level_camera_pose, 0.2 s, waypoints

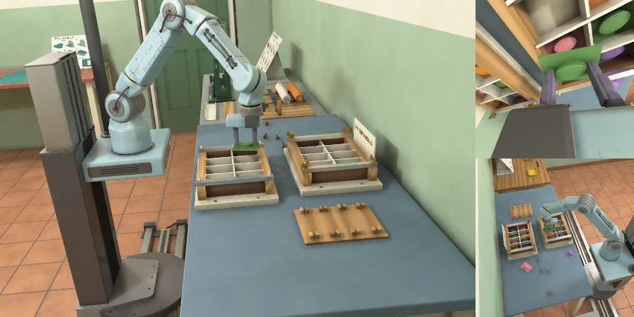R 15 486 1276, -1 100 0, -99 -1 16, 45. Base. Camera 603, -3 39 92, 100 7 0
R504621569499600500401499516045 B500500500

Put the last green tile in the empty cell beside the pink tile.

R504622558499600500400499500036
